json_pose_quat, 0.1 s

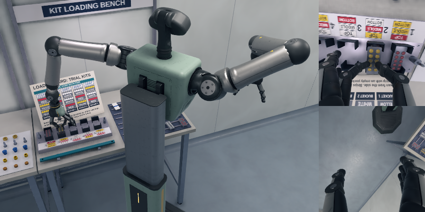R 411 -313 399, 0 0 -100, 0 100 0, 126, tips 0 -75 145, 23 74 147, 0 74 147, -23 74 147. L -107 654 84, 2 0 -100, -83 56 -2, 11, tips 0 17 145, 23 -79 145, 0 -12 146, -23 -83 143. Base. Camera -956 -644 1312, 67 44 -60, 56 -83 1
{"right": {"position": [0.411, -0.313, 0.399], "rotation": [0.001, 0.000, -1.000, 0.000], "gripper": 0.126, "thumb": [0.000, -0.075, 0.145], "index": [0.023, 0.074, 0.147], "middle": [0.000, 0.074, 0.147], "ring": [-0.023, 0.074, 0.147]}, "left": {"position": [-0.107, 0.654, 0.084], "rotation": [0.006, -0.467, 0.884, -0.005], "gripper": 0.011, "thumb": [0.000, 0.017, 0.145], "index": [0.023, -0.079, 0.145], "middle": [0.000, -0.012, 0.146], "ring": [-0.023, -0.083, 0.143]}, "base": [0.000, 0.000, 0.000]}

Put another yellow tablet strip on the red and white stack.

{"left": {"position": [-0.107, 0.654, 0.082], "rotation": [0.005, -0.467, 0.884, -0.008], "gripper": 0.000, "thumb": [0.000, 0.004, 0.139], "index": [0.023, -0.078, 0.145], "middle": [0.000, 0.006, 0.137], "ring": [-0.023, -0.082, 0.144]}}
